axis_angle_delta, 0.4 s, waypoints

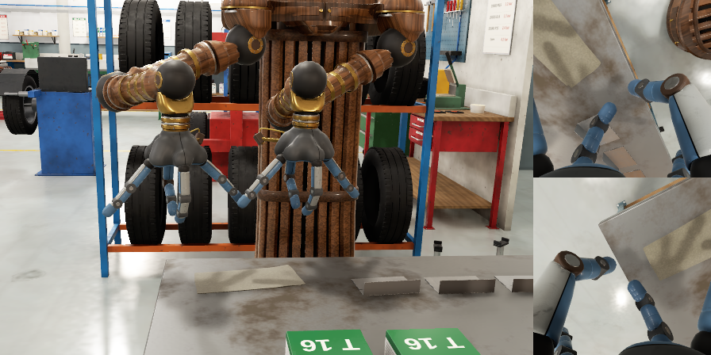R 693 -420 1013, 0 -1 -100, 94 35 -1, 30, tips 0 -25 179, 146 0 158, 0 25 179, -144 0 160. L 647 -140 1015, 0 -2 -100, -94 -35 0, 30, tips 0 25 179, 146 0 157, 0 -25 179, -144 0 159. Camera 1850 -329 1371, -97 9 -24, 8 100 2

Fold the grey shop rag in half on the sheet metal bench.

right position: 0.0 -1.3 1.4; rotation: 0.66 -0.75 -0.05 0.5; thumb: 0.0 -0.2 0.0; index: 0.0 0.0 0.0; middle: 0.0 0.0 0.0; ring: -0.3 0.0 -0.3
left position: -0.4 1.4 1.3; rotation: 0.98 -0.17 0.14 0.9; gripper: 3.0; thumb: 0.0 0.0 0.0; index: 0.0 0.0 0.0; middle: 0.0 0.0 0.0; ring: -0.2 0.0 -0.2
